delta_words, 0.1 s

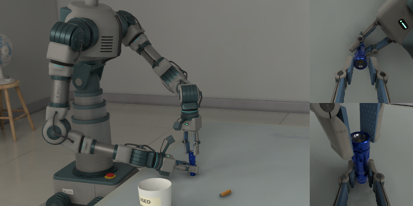R 105 696 1825, 92 33 20, 21 0 -98, 20. L 102 624 1826, 0 100 0, -80 0 59, 28. Camera 725, -1 23 97, 100 6 0

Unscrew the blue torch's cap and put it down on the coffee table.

R right 0 tipaway 0 close 19 L near 1 cw 16 open 10
